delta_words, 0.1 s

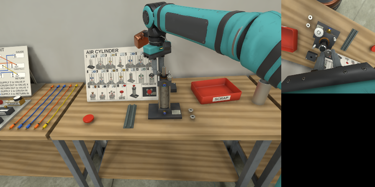R 49 318 647, 0 100 0, -84 0 -55, 22. Base. Camera 539, -5 56 83, 100 9 0

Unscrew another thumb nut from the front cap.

R left 1 near 1 ccw 33 close 22 B500500500
